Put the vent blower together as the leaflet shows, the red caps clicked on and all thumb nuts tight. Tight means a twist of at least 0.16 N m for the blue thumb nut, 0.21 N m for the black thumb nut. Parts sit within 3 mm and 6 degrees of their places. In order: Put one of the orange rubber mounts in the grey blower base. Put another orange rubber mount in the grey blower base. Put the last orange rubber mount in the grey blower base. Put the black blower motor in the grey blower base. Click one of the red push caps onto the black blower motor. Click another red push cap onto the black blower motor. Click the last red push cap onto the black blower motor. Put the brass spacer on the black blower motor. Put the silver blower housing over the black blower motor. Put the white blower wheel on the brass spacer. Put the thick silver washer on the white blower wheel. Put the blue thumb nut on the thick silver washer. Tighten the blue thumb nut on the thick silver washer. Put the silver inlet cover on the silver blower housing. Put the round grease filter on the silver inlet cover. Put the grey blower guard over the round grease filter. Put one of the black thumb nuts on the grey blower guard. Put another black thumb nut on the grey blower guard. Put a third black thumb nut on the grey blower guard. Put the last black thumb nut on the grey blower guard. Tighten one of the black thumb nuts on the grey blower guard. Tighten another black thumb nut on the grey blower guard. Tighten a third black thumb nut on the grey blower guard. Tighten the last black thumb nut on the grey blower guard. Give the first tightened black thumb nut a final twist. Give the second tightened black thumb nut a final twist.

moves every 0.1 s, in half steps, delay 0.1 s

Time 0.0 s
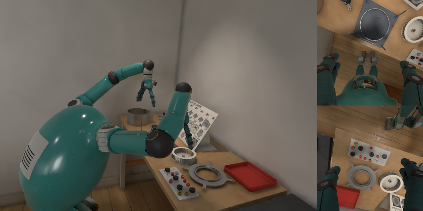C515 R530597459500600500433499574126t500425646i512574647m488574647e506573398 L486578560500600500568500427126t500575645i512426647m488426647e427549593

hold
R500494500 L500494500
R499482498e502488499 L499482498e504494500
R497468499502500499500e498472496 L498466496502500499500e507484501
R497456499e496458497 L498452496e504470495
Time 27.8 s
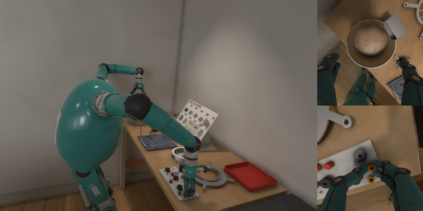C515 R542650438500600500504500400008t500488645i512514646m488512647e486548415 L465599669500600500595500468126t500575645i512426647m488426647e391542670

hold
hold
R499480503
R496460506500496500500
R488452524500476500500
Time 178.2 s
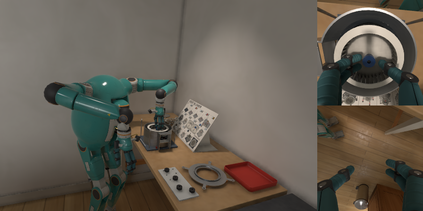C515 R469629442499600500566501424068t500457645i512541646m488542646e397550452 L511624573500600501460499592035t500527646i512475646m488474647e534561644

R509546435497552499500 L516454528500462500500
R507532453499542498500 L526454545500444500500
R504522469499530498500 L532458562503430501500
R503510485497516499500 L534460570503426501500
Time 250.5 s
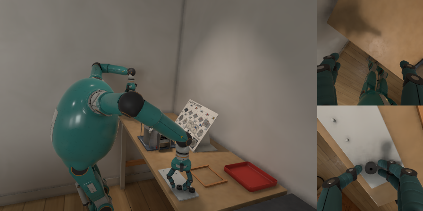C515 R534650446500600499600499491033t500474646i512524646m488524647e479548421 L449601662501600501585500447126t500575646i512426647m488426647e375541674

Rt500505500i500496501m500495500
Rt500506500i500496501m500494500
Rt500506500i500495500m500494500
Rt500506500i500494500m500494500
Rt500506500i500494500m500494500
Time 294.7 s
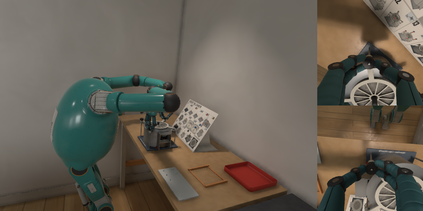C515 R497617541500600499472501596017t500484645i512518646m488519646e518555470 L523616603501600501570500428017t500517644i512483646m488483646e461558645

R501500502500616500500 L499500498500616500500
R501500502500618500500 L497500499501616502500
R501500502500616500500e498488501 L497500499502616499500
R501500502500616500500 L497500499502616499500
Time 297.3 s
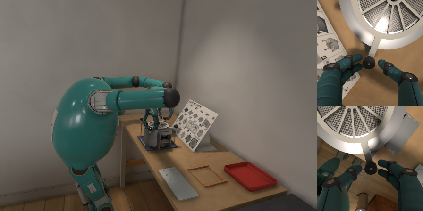C515 R497617542500600499592500461033t500474646i512524646m488524647e517551471 L522616603500600501400500491033t500526646i512475647m488476646e461560645

R501498497499386498500e501502497 L501500497500386500500
R501500497499386498500 L501500497498388501500
R499500498500388500500 L502500499498388501500
R501500497498388501500 L503498501497386499500
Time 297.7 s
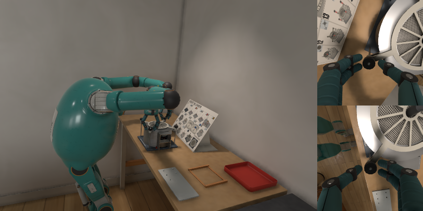C515 R497617542501600499590500544033t500474646i512524646m488524647e517553470 L523616603500600501441501419033t500526646i512475647m488476646e461559645

R502500499498388501500e500502500 L502500499499388498500
R502500499500396500500t500505500i500496500m500496500 L502500499500396500500t500495500i500505500m500504500
R502500499500434500500t500506500m500495500 L502500499498436501500m500505500
R500502500500476500500t500506500i500496500m500495500 L500502500498476501500t500495500i500505500
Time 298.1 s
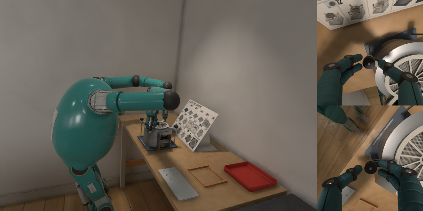C515 R497617541500600499533501595029t500476646i512523646m488523647e517554470 L523616603501600501516501401029t500523646i512478647m488477646e461559645

R500500500t500506500i500496500m500495500 L500500500500496500500t500495500i500505500m500505500
Rt500506500i500496500m500495500 L500498500t500495500i500506500m500505500
Rt500500499i500496500m500495500 Lt500497500i500501500m500502500
Rt500506498i500496499m500496499 Lt500490496i500508497m500507497
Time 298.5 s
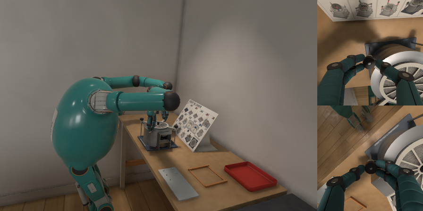C515 R498617541500600499528501596021t500481646i512519647m488518647e517554470 L523616603500600501520501402021t500519646i512481647m488481647e461559645

R500500500t500517493i500489496m500489495 Lt500480491i500516493m500515494
Rt500526488i500482493m500482492 Lt500473486i500522490m500521491
Rt500528486i500480492m500480491
R500498500500506500500i500479491m500479491 L500498500500506500500i500522491m500521491
R498498501500542500500 L500498500500534500500
R499498503500580500500 L498498501500564500500
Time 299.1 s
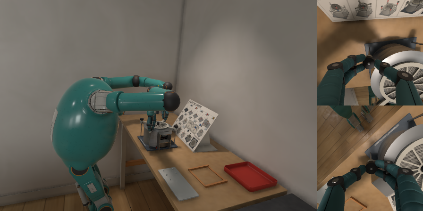C515 R497617541500600499534501594017t500483645i512518646m488517646e517554470 L523616603500600501515501401017t500517645i512483646m488482646e461559645

R499500503500596500500 L498498501502578499500
R499500503500594500500 L498498501502574499500
R499498503500560500500 L500498500500546500500
hold
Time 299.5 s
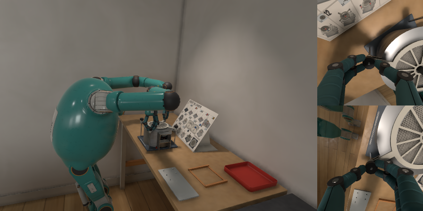C515 R497617541500600499585501553017t500483645i512518646m488517646e517553470 L523616603501600501464501407017t500517645i512482646m488483646e461559645

L500498500
hold
L500498500500502500500
hold
R501498502502526499500e498490501 L500498500500526500500
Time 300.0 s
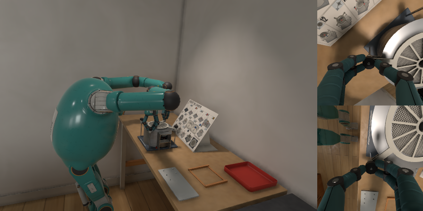C515 R497617541500600498586501550017t500483645i512518646m488517646e517553470 L523616603501600501461501408017t500517645i512482646m488483646e461559645

R500500504502572499500 L498498501500572500500e499494503
R500500504500578500500 L499498503500580500500
R502498504500544500500 L499498503500544500500
L501498502500512500500
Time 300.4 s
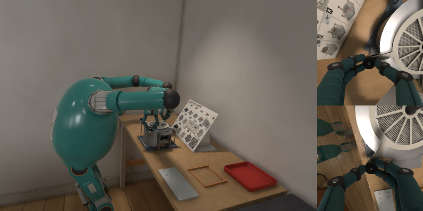C515 R497618541500600499599500515017t500483645i512518646m488517646e517552471 L522616603501600501429501429017t500517645i512482647m488483646e461559645

hold
hold
Rt500514494i500490496m500489496 Lt500486494i500512496m500510496
Rt500501500i500499500m500499500 Lt500499500i500500501m500501500
Rt500499500i500501500m500501500 Lt500501500i500499500m500499500
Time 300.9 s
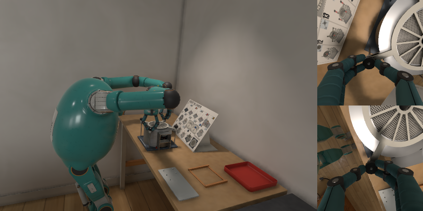C515 R497617542500600499600500510018t500482646i512518646m488517646e517552471 L523616603501600501426501433019t500518645i512482647m488483646e461559645

Rt500498500i500503500m500502500 Lt500502500i500497500m500497500
Rt500498500i500504500m500503500 Lt500502499i500497499m500496500
Rt500494499i500506500m500506500 Lt500505499i500495499m500494500
Rt500494499m500506500 Lt500506500
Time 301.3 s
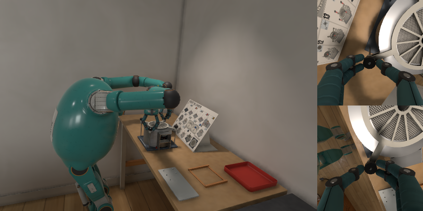C515 R497617542500600499600500509025t500479646i512521646m488520647e517551471 L523616603501600501426501433025t500521645i512479647m488479646e461559645

Ri500502500m500504500 Lt500504500m500497500
Rt500499500m500501500 Lm500499500
hold
R499490498 L499490498
R499470498 L499470498
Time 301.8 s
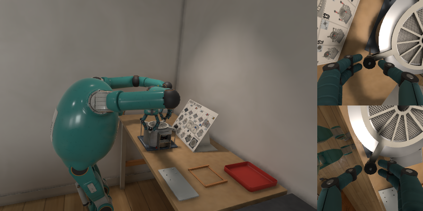C515 R497617542501600499600500509033t500474645i512525646m488525647e517551471 L523616603501600501426501433033t500526645i512475646m488475646e461559645

R504460503500486500500 L495458498500484500500
R512464505500458500500 L487464496500454500500
R520474508500436500500 L478474493500432500500
R525480510500426500500 L475480490500422500500
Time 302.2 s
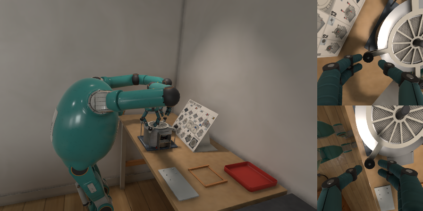C515 R499609542501600499595500530033t500474645i512525646m488524647e517548471 L520608602501600501443501418033t500526645i512475646m488475646e460554646

R528484510500422500500 L472484490498420501500
R529488512500420500500e502500508 L469486489498420501500
R529490512499420498500 L468490490498418501500
R531490511499420498500 L468492490500416500500
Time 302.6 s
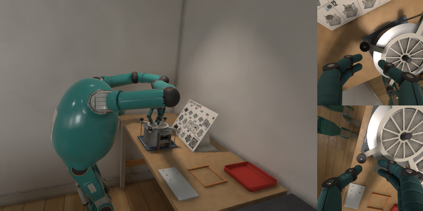C515 R504607545500600499568501573033t500474645i512525646m488524647e517549471 L515605600501600501492501400033t500526645i512475646m488475646e458552648

R531492513500420500500 L467492488500418500500
R531492513500420500500 L467492488498418501500e487480509
R531494513499422498500 L467494488498418501500e488478506
R533494512499420498500 L467494488498418501500
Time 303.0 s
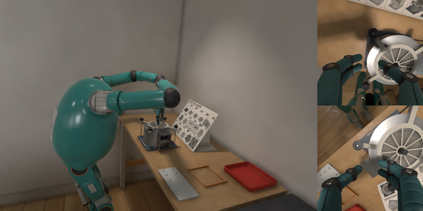C515 R512604548500600499507501600033t500474645i512525646m488524647e518551474 L507603597501600501558500419033t500526645i512475646m488475646e455547651

R533496512500420500500 L465496489498418501500
R534496514500420500500 L467498488498418501500
R534498514499420498500e503504514 L466498486498418501500
R531498513501420497500e502502512 L465498489501418502500
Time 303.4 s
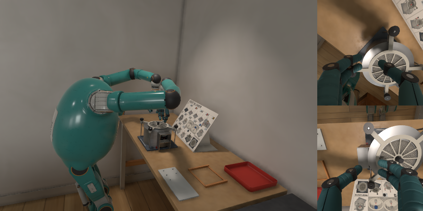C515 R519604550500600499449501586033t500474645i512525646m488524647e519553477 L500603595501600500595499468033t500526645i512475646m488475646e452544652

R531498513502420499500e502504512 L465498489501418502500
R533500512500420500500 L467500488498418501500
R533500512499422498500 L467502488498418501500
R531502513499420498500 L468504490500418500500
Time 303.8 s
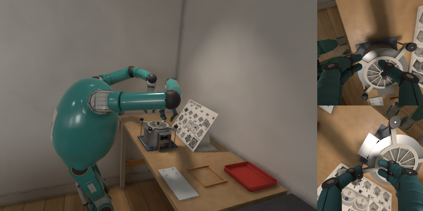C515 R525604553500600499412500548033t500474645i512525646m488524647e519554479 L493602592501600501598499521033t500526645i512475646m488475646e450541653

R531502513499420498500 L469504489500418500500
R531504513499420498500 L469506489498416501500e491480500
R530506514502420499500 L469510489498418501500e493480499
R531506511502420499500e502502512 L472512490500420500500e495484498
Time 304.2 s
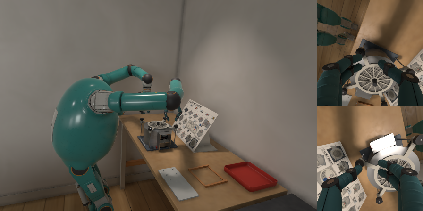C515 R533604556500600499402500482033t500474645i512525646m488524647e520557484 L485604589501600501560499580033t500526645i512475646m488475646e448537653

R528508510499422498500 L478516493500430500500
R526510511499422498500 L487520496498450501500
R520520508500432500500 L492522497498472501500
R514522506502452499500
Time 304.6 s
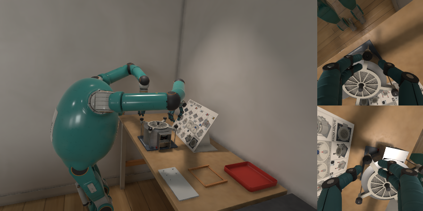C515 R539606558500600499424499435033t500474645i512525646m488524647e521558487 L481607588501600501521499598033t500526645i512475646m488475646e448536653

R508518503501474497500 L499502498500498500500
R503510501499490498500 L500500500
hold
hold
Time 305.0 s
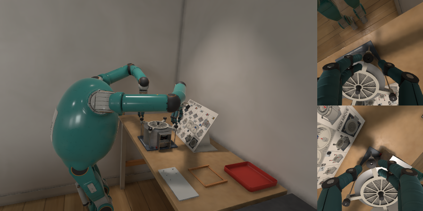C515 R541610559500600499441499419033t500474645i512525646m488524647e521560488 L481609588501600501517499599033t500526645i512475646m488475646e448537653

hold
R499514498500510500500 L500514496500490500500
R499528498500518500500 L499528494500482500500
R499532498501514502500 L498530496500488500500
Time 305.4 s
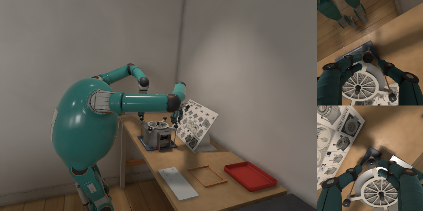C515 R540611559501600499439499421033t500474645i512525646m488524647e521561488 L481610587501600501514499599033t500526645i512475646m488475646e449537653

R500526500t500504500i500497500m500496500 L500524500500496500500t500497500i500504500m500504500
R500514500t500505500i500496500m500495500 L500516500t500496500m500505500
R500504500t500505500i500496500m500495500 Lt500496500i500504500
Rt500505500i500496500m500495500 Lt500496500i500504500m500505500
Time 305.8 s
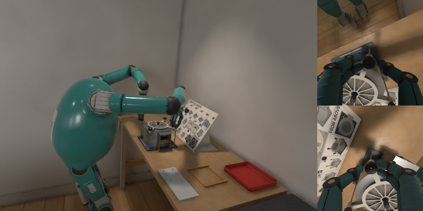C515 R540616559500600499434499425026t500478645i512522646m488521647e521564487 L481615587500600501508499600027t500523645i512478646m488479646e450540652

Rt500505500i500496500m500495500 Lt500496500i500504500m500505500
Rt500505500i500496500m500499500 Lt500496500i500504500m500501500
Rt500501500i500501500m500498499 Lt500499500i500504500m500499500
Rt500510496i500493498m500491497 Lt500492497i500506498m500508497
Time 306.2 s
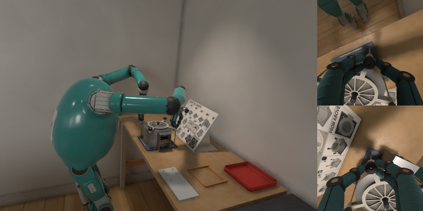C515 R540616559500600499434499425021t500481646i512519647m488519647e521564487 L481615587501600501508499600021t500519645i512482647m488480647e450540652

Rt500520490i500485494m500482493 Lt500484493i500512495m500516494
Rt500527486i500479492m500477491 Lt500482492i500514494m500517494
R500500500500508500500m500478491 L500498500500506500500i500514495
R502500499500546500500 L501498502500546500500t500483493
R501500497500588500500t500523489i500483493m500480492e499492498 L503500501500590500500
R501500497500606500500t500518492i500487495m500484494 L502500499502608499500
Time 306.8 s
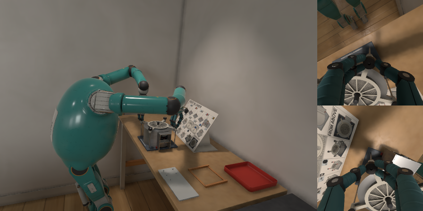C515 R540617559500600499424499435017t500483645i512517646m488518646e521564487 L481615587500600501523499597018t500518644i512483646m488483646e450540653

R501500497500608500500t500519492i500486495m500483494 L502498499502610499500t500482492i500515494m500516494e503508501
R501500497500610500500t500522490i500484494m500481493 L502498499500612500500t500479490i500517493m500518493
R501500497500610500500t500524488i500482493m500479492 L501500497500612500500t500477489i500519492m500520492
R499500498501610502500t500526487i500481492m500478491 L501500497500612500500t500476488i500520492m500521492
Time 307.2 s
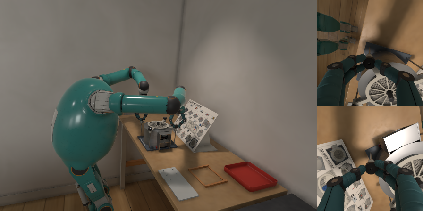C515 R541617558500600499402500521017t500483645i512517646m488518647e521564487 L481615587500600501592499540018t500517644i512483646m488483646e451544653

R499500498503610501500t500525487e500494496 L501498497502612499500e503508501
R499500498500608500500 L501498497502612499500i500519492
R499500498500608500500 L499500498500612500500
R500500500500610500500 L499500498500612500500e501508502
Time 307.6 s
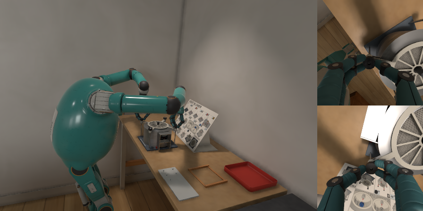C515 R540617558500600499449501586017t500483645i512517646m488517647e521563486 L481615586500600501591500458017t500517644i512483646m488483646e452547654

R500500500501612502500t500523489i500483493m500480492 L498498496500612500500
R498500501501610502500t500525487i500481492m500478490 L498498496500610500500
R498500501500610500500e500494500 L497500499500612500500
R500500500500608500500m500478491 L497500499499612498500
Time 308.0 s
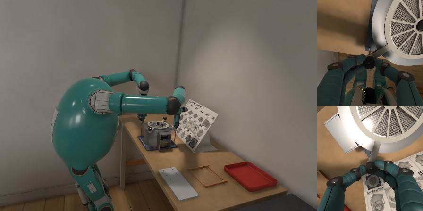C515 R540617558500600499530501595017t500483645i512517646m488517646e521563486 L481616586500600501528501404017t500517644i512483646m488483646e452550654

R500500500500608500500 L497500499500612500500e499506503
R501500502500610500500 L497498499500612500500
R501500502501610502500 L497498499500612500500
R501500502503610501500 L498500501500612500500
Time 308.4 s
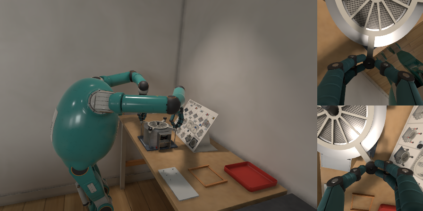C515 R539617558500600499590501543017t500483645i512517646m488517646e521563487 L481616586500600501447501415017t500517644i512483646m488483646e452552654

R501500502500610500500e500494500 L498500501500612500500
R501500502500610500500 L498498501500612500500e499504503
R503500501500610500500 L499498503500612500500
R503500501501610502500 L499500503502612499500
